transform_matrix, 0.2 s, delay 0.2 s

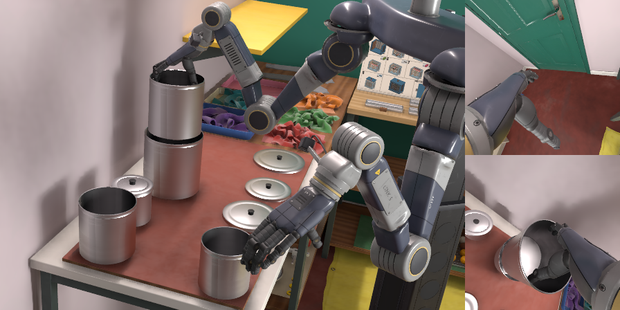R 431 -490 338, -14 1 -99, 80 -58 -12, 96, tips 19 -3 124, 21 130 107, 4 129 110, -12 130 105, -31 125 84. L 456 301 301, 0 0 -100, -98 -19 0, 96, tips 15 29 113, 21 -123 113, 4 -123 114, -13 -124 111, -29 -119 91. Base. Camera 896 1106 910, -34 -84 -42, -94 33 9
right matrix: 0.578 0.803 -0.141 0.431 0.813 -0.582 0.015 -0.490 -0.070 -0.123 -0.990 0.338; gripper: 0.096; thumb: 0.019 -0.003 0.124; index: 0.021 0.130 0.107; middle: 0.004 0.129 0.110; ring: -0.012 0.130 0.105; little: -0.031 0.125 0.084
left matrix: 0.187 -0.982 -0.001 0.456 -0.982 -0.187 -0.004 0.301 0.004 0.001 -1.000 0.301; gripper: 0.096; thumb: 0.015 0.029 0.113; index: 0.021 -0.123 0.113; middle: 0.004 -0.123 0.114; ring: -0.013 -0.124 0.111; little: -0.029 -0.119 0.091
base: 0.000 0.000 0.000

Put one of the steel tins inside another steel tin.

right matrix: 0.578 0.804 -0.142 0.432 0.812 -0.583 0.007 -0.490 -0.077 -0.119 -0.990 0.338; thumb: 0.028 -0.057 0.080; middle: -0.002 0.155 0.087; ring: -0.016 0.147 0.089; little: -0.030 0.125 0.084
left matrix: 0.187 -0.982 -0.001 0.456 -0.982 -0.187 -0.005 0.301 0.004 0.002 -1.000 0.301; thumb: 0.014 0.030 0.113; ring: -0.012 -0.123 0.111; little: -0.029 -0.120 0.089
